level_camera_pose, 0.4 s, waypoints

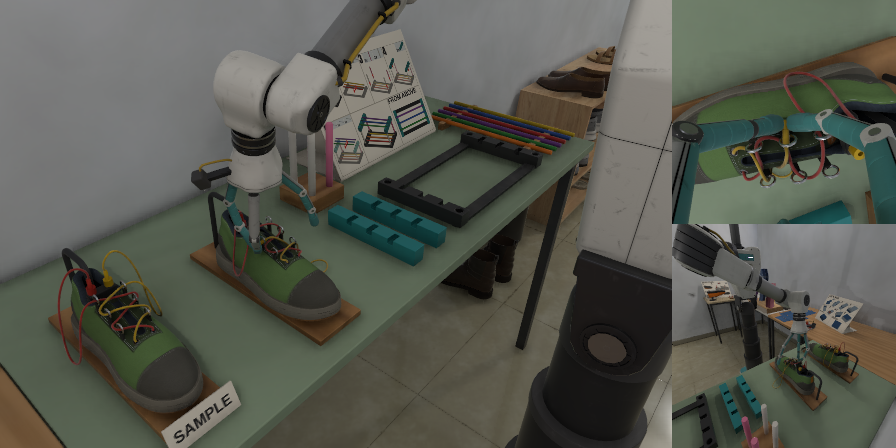R -125 506 720, -7 98 20, -4 -21 98, 68, tips 0 -7 200, 7 5 200, -93 53 196. Camera 1419, 0 54 84, 100 -1 0
R469626430493598520496479598068t500500500i500500500m500500500

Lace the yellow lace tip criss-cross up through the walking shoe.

R468626429493598521496479598054t500502500i497496499m501500500
